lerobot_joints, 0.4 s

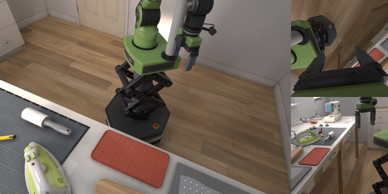R joints -83 13 13 114 5 53 91, 5 335 1010, 0 0 -100, 0 100 0, 94. Torso joints 180. Camera 429 818 1432, -34 -59 -74, -91 39 12
{"j1.pos": -82.9, "j2.pos": 13.5, "j3.pos": 12.6, "j4.pos": 113.8, "j5.pos": 4.8, "j6.pos": 52.9, "j7.pos": 91.3, "grip.pos": 100, "t1.pos": 180.0}

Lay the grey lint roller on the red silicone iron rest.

{"j1.pos": -76.2, "j2.pos": 12.4, "j3.pos": 8.7, "j4.pos": 115.9, "j5.pos": 3.1, "j6.pos": 49.9, "j7.pos": 86.3, "grip.pos": 66, "t1.pos": 180.0}
